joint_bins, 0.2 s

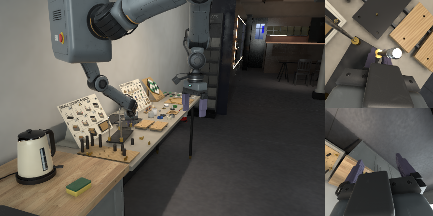R joints -44 118 20 130 -57 -1 145, 336 -364 396, 0 0 -100, 0 -100 0, 94. L joints 18 6 11 42 32 -34 30, 491 503 59, 23 53 -82, 92 -40 0, 22. Torso joints 785. Base. Camera -364 -1148 690, 55 79 -26, 83 -56 2

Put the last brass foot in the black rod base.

128 128 128 128 128 128 128 255 146 132 127 83 120 152 143 0 128 128 128 128
